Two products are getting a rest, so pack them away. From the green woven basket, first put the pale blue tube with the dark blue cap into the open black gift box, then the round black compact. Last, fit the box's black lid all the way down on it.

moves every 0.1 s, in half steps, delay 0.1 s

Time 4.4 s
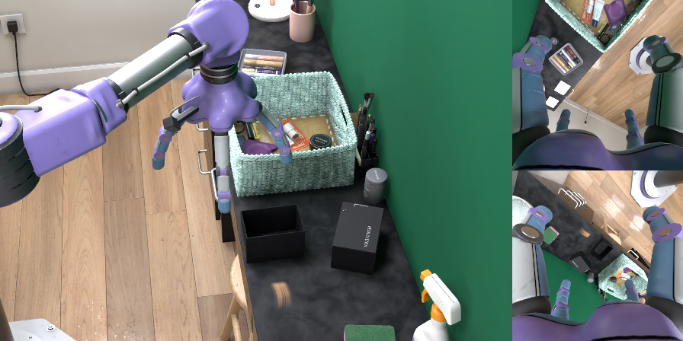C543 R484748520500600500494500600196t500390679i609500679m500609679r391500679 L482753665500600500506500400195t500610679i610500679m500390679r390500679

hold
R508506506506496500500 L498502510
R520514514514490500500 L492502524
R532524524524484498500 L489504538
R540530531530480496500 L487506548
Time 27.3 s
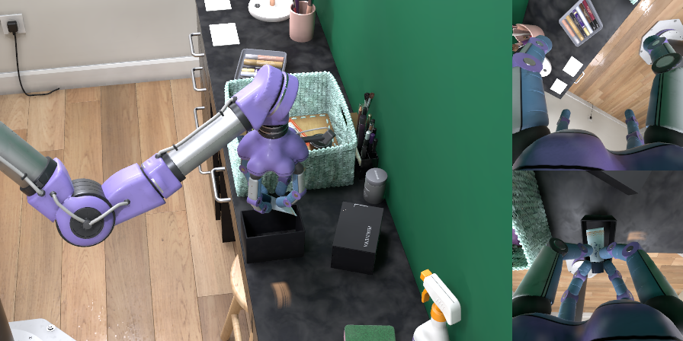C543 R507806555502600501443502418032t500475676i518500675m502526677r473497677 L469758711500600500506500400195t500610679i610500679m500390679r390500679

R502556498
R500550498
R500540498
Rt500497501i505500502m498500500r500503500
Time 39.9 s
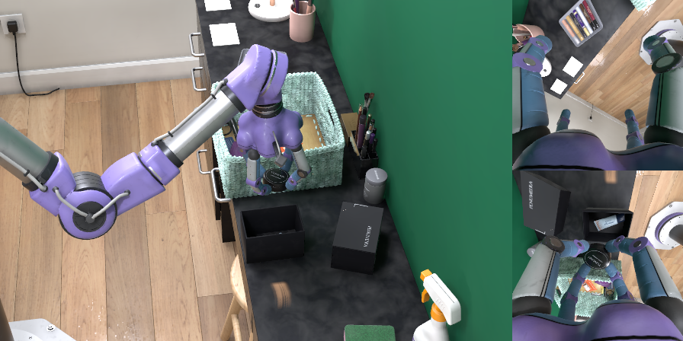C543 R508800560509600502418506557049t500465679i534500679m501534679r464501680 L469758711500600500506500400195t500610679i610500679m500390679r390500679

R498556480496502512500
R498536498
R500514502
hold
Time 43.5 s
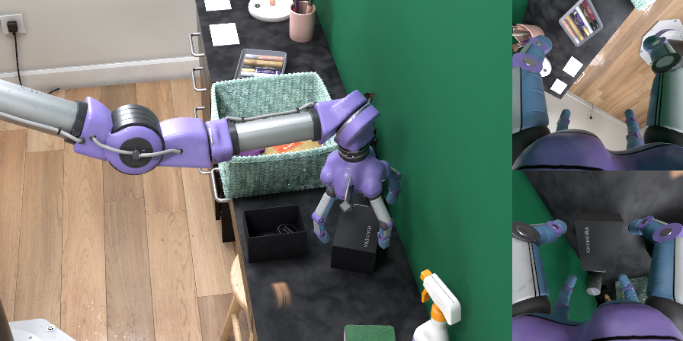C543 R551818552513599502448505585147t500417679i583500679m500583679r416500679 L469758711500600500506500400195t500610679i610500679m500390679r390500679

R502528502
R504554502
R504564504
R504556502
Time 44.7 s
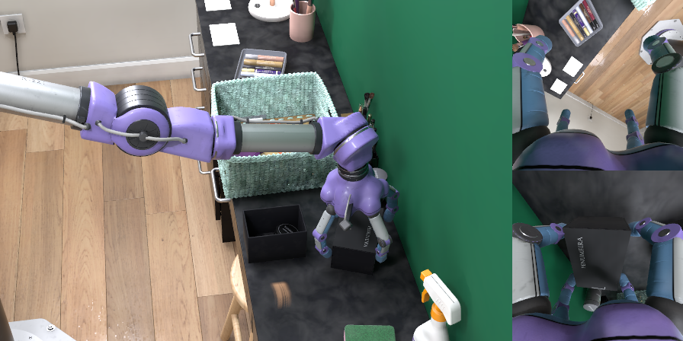C543 R552831553513599502448505585136t500424679i578500679m500579679r423500679 L469758711500600500506500400195t500610679i610500679m500390679r390500679

Rt500501500i495500500m500495500r505500500
Rt500503500i499500500m500495500r501500500
Rt500501500i501500500m500501500
Rt500508499i487500499m499488499r513500499
Rt500517499i474500497m499475497r526501497
Rt500523497i465499494m499465494r535501494
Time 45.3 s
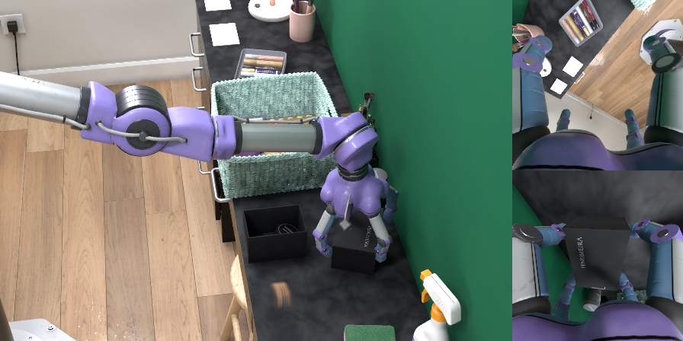C543 R552831553513599502448505585129t500426679i574501679m501574679r427499678 L469758711500600500506500400195t500610679i610500679m500390679r390500679

Ri468495494m497468494r531504494
Ri470491494m493472494r527509494
R500502500i471487494m489476495r525514495
Ri471486494r525515495
Ri471484494m488476495r525516494
hold
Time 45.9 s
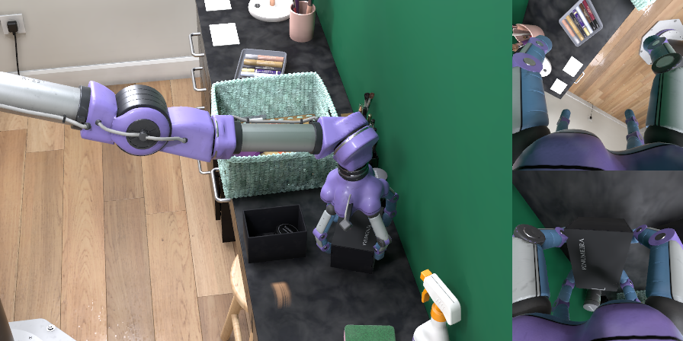C543 R552830553513599502448505585114t500432678i568507678m507565678r435493678 L469758711500600500506500400195t500610679i610500679m500390679r390500679

R500498500i471482493m486476495r525518494
R502478500i471480493r525519494
R502452500i471479493m485476495r525520494
R500422500
R496404500502502500500i471477493m483476495r525522494
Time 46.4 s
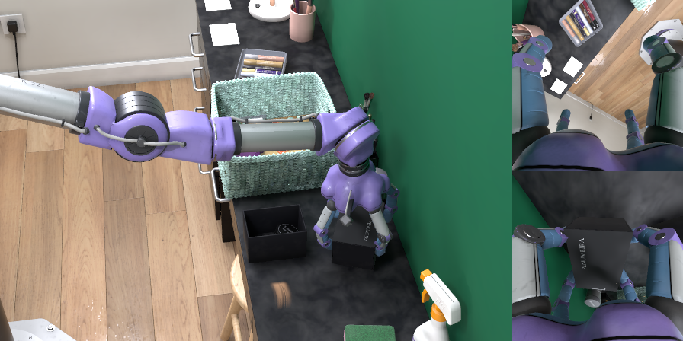C543 R552827553513599502448505585114t500431678i568506678m507565678r435493678 L469759711500600500506500400195t500610679i610500679m500390679r390500679

R482404500502522500500
R466418501500542502500m482476495r525523493
R448446503500556504500
R436474503502562504500t501517497m480476494r526523493
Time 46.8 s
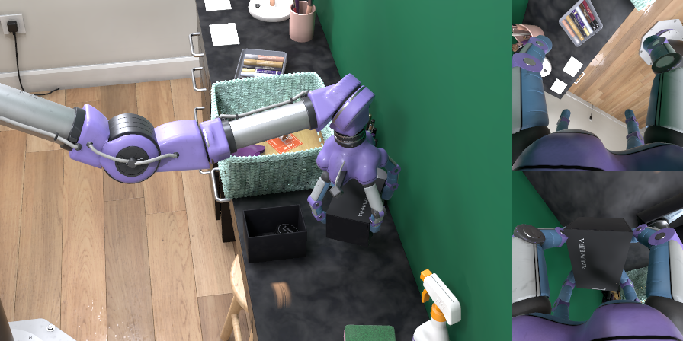C543 R548807553515599500461506592114t500431678i568506678m507565678r435494678 L469758711500600500506500400195t500610679i610500679m500390679r390500679

R428494503502564504500
R426500503502566504500t501517497m479475494
R426500503502566506500
R428502503502564506500t501517497m478475494
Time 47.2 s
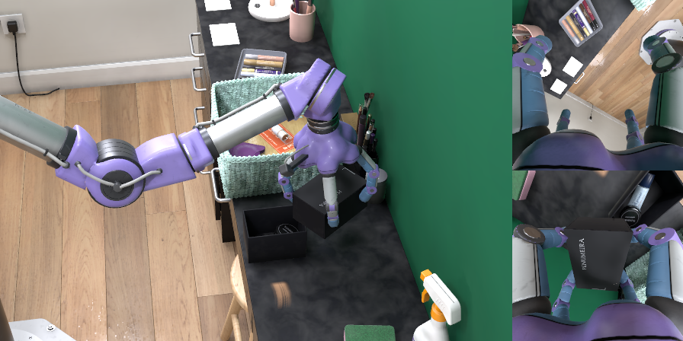C543 R536804553513599496500504600115t500432678i568506678m507565678r435494678 L469758711500600500506500400195t500610679i610500679m500390679r390500679

R424502503500560504500
R414504503500556504500t501517497i472477493m477475494
R416510503500544504500
R438522503500524506500
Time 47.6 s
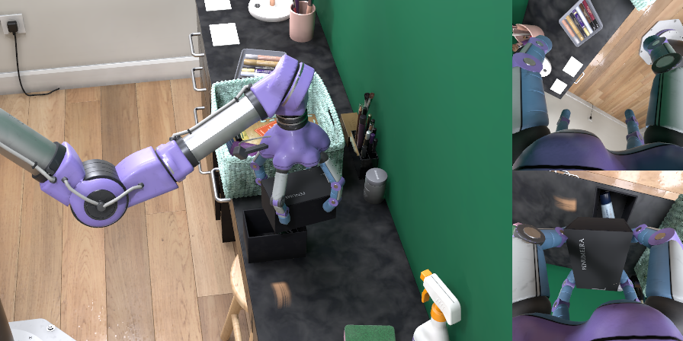C543 R520804554510599492543503590115t500432678i568506678m506565678r435494678 L469759712500600500506500400195t500610679i610500679m500390679r390500679

R462528503
R482520502500502504500
hold
hold
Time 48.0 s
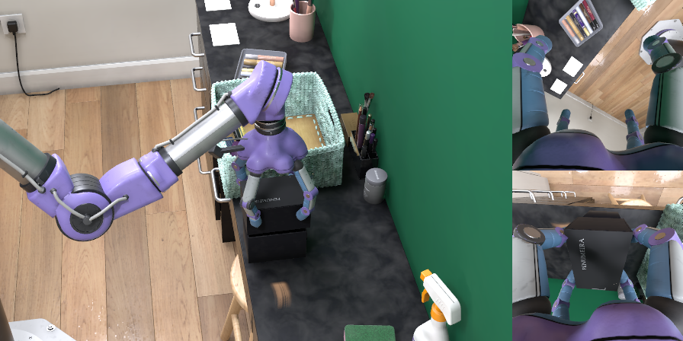C543 R508808554507599491557504582115t500432678i568506678m506566678r435494678 L469758711500600500506500400195t500610679i610500679m500390679r390500679

hold
R494500486518500494500
R488498474534500487500
R488506474530500490500
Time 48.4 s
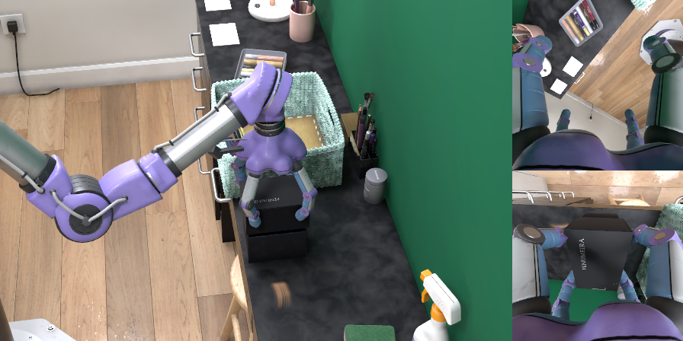C543 R508808554508600495557500582115t500432678i568506678m506566678r435494678 L469759712500600500506500400195t500610679i610500679m500390679r390500679

R494514492t501517497i471477493
R504516508t501517497r525523493
R510508514t501517497
R510504514496500502500t501517497
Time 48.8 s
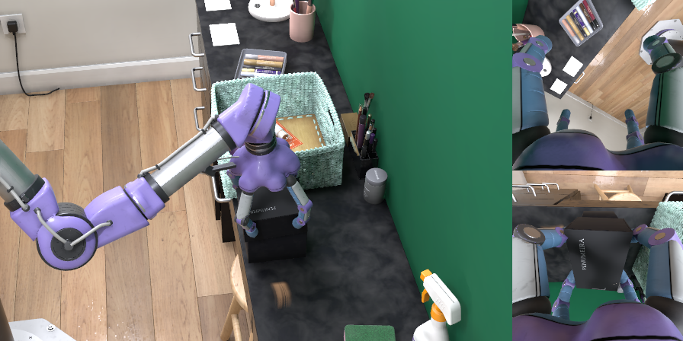C543 R507810552512599508557487581115t500432678i568506678m506566678r435494678 L469759712500600500506500400195t500610679i610500679m500390679r390500679

R508504512490500504500t501517497
R504508510488500504500t501517497
R504510510486500504500t501517497
R502512508486500506500t501517497
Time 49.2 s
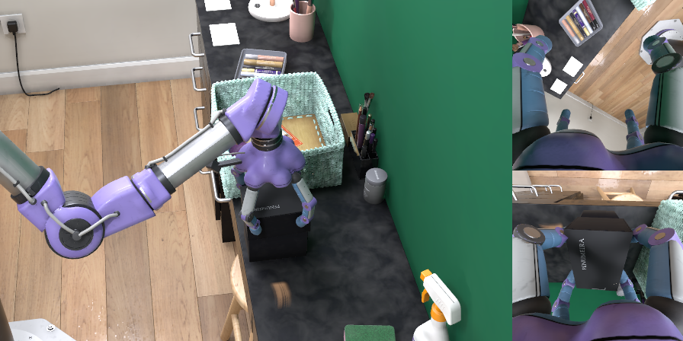C543 R508812554510599503557492582115t500431678i568506678m506566678r435494678 L469759711500600500506500400195t500610679i610500679m500390679r390500679

R502512506488500506500t502517497
R500514502492500504500t502517497
R498512498496500500500t502517497
R496510496t502517497
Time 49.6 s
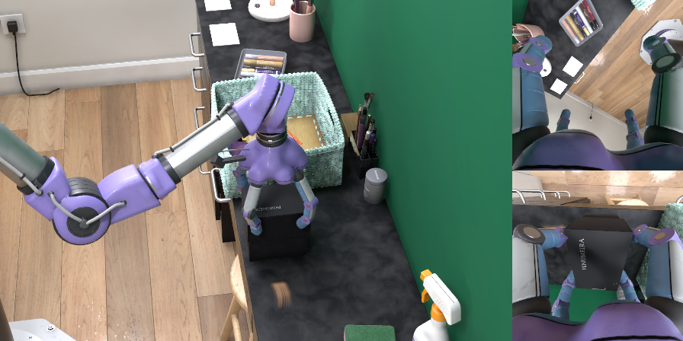C543 R509814555506600495557501582115t500432678i568506678m506566678r435494678 L469758712500600500506500400195t500610679i610500679m500390679r390500679

R498504498t502517497
Rt502517497
Rt502517497
Rt502517497
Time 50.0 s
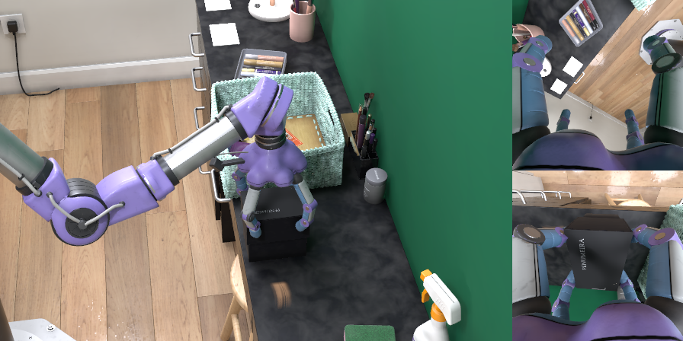C543 R508816555506600494557501582115t500432678i568506678m506566678r435494678 L469758711500600500506500400195t500610679i610500679m500390679r390500679

R500506500t502517497
R500522500t502517497
R498538498t502517497
R498546498t502517497
R498546498t502517497
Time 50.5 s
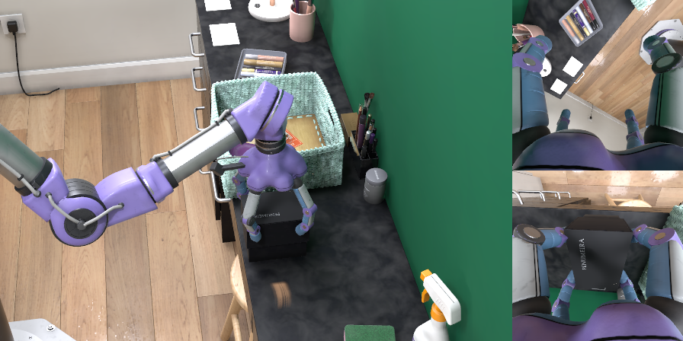C543 R508819555506600494557501582115t500432678i568506678m506566678r435494678 L469758712500600500506500400195t500610679i610500679m500390679r390500679

R498542498t502517497
R498534498t502517497
Rt502517497
R500508500t502517497
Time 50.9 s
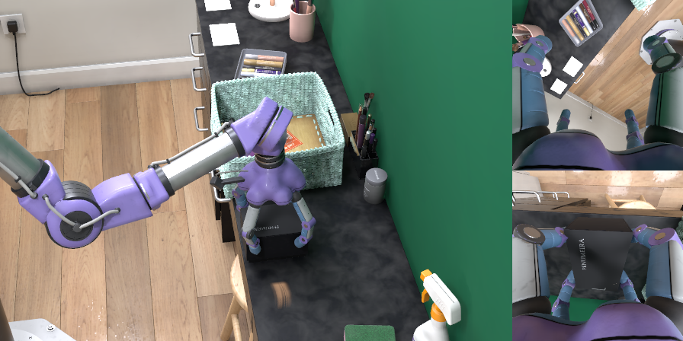C543 R508828554506600494557501582115t500431678i568506678m506566678r435494678 L469758711500600500506500400195t500610679i610500679m500390679r390500679

R500508500t502517497
Rt502517497
Rt501515498i473486495m486477495r524514495
Rt501506500i489492499m492491499r510508499
Rt500499500i501500500m500501500r499500500
Rt500497500i503499500m500503500r497501500
Rt500496500i504499500m499505500r495501500
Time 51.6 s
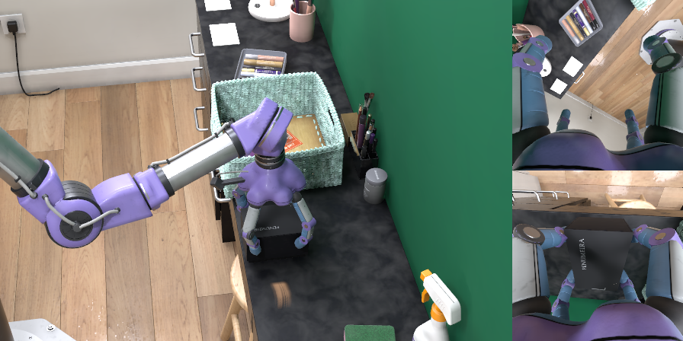C543 R508828554506600494557501582116t500430678i569507678m507566678r434493678 L469758711500600500506500400195t500610679i610500679m500390679r390500679

Rt500491500i509496500m496512500r488504500
Rt500491500i509495500m494512500r487505500
Rt500496500i505495500m495506500r493505500
R500498500t500499501i503497501m497503501r497503501
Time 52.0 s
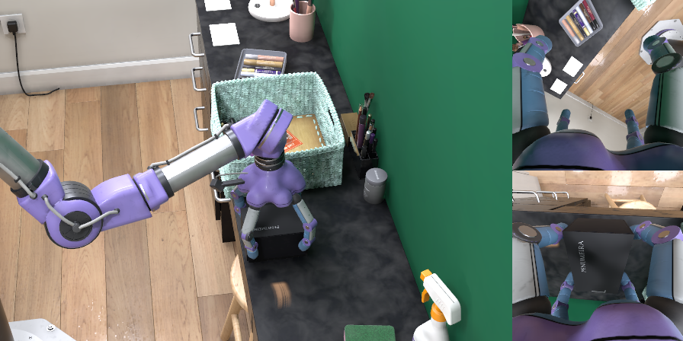C543 R508829554506600494557501582136t500421678i577504678m503577678r423496678 L469758712500600500506500400195t500610679i610500679m500390679r390500679

R500478500t500490501i511498501m499511501r489502501
R500452500500500498500i510499500
R496416498500500494500
R490392496502500490500
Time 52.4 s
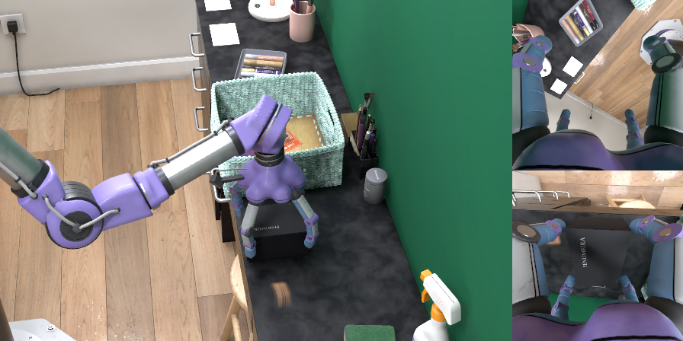C543 R508826554507600494557501582151t500414679i585500679m500585680r415499679 L469759711500600500506500400195t500610679i610500679m500390679r390500679

R466390493504500486500
R436404485504500484500
R422430483504500488500
R428454485502500492500
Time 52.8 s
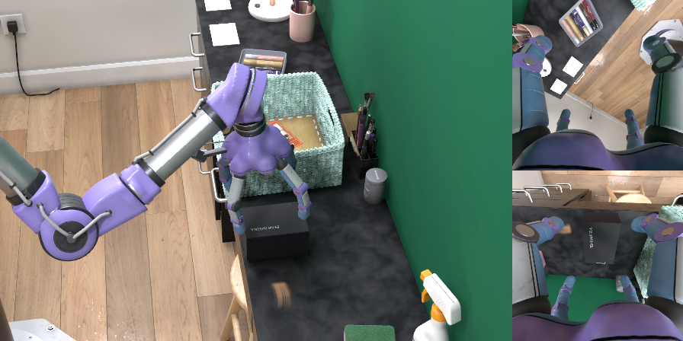C543 R501803553518598496557493582160t500410679i589500679m500589679r410500679 L469759712500600500506500400195t500610679i610500679m500390679r390500679

R452478489
R478494494
hold
hold
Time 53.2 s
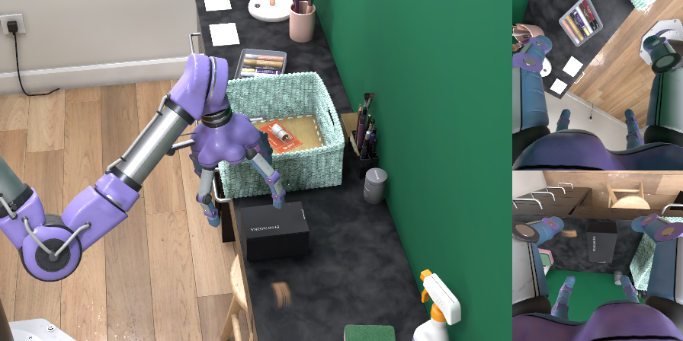C543 R491796551522597497556490582160t500410679i589500679m500589679r410500679 L469758712500600500506500400195t500610679i610500679m500390679r390500679

hold
hold
R500500500
hold
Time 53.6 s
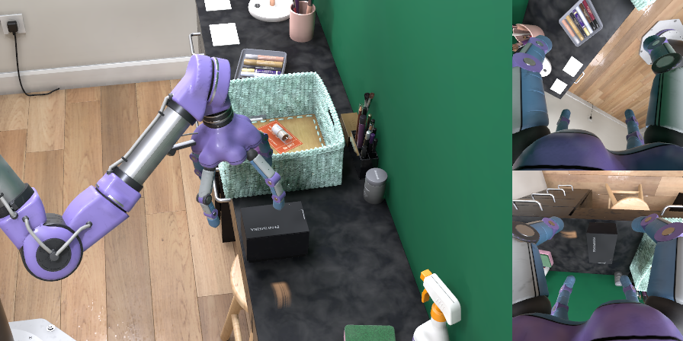C543 R491797550521598497556490582160t500410679i589500679m500589679r410500679 L469758711500600500506500400195t500610679i610500679m500390679r390500679

hold
hold
hold
hold
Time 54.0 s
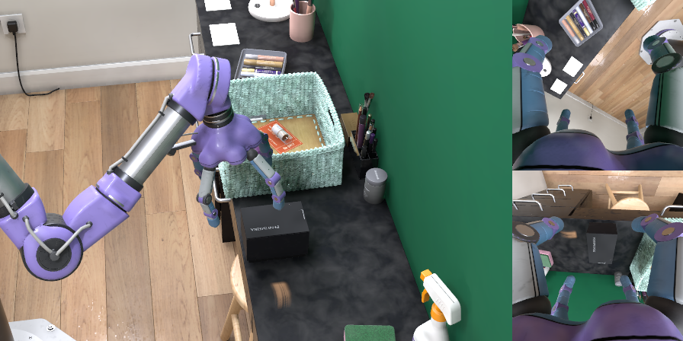C543 R491797550521598497556490582160t500410679i589500679m500589679r410500679 L469758711500600500506500400195t500610679i610500679m500390679r390500679

hold
hold
hold
hold
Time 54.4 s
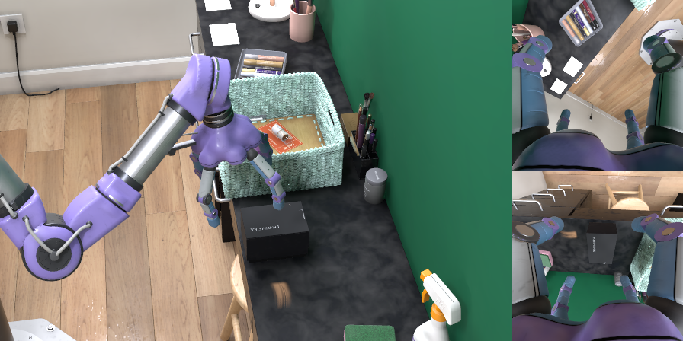C543 R491797550521598497556490582160t500410679i589500679m500589679r410500679 L469758711500600500506500400195t500610679i610500679m500390679r390500679

done
